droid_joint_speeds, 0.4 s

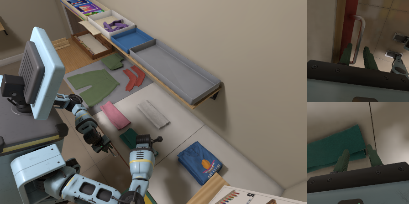R joints 99 62 -86 110 69 -74 -129, 504 -324 834, 21 0 -98, 0 -100 0, 46. L joints 73 6 -94 104 27 -87 7, 346 -79 707, 31 -14 -94, -95 0 -31, 30. Torso joints 409. Base. Camera 201 -669 1831, 44 49 -75, 77 -64 3

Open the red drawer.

[0.00, 0.00, 0.00, 0.00, 0.00, 0.00, 0.00, 0.59, -0.02, 0.00, -0.02, -0.07, -0.02, 0.07, -0.02, 0.73, 0.000, 0.000, 0.000, 0.000]
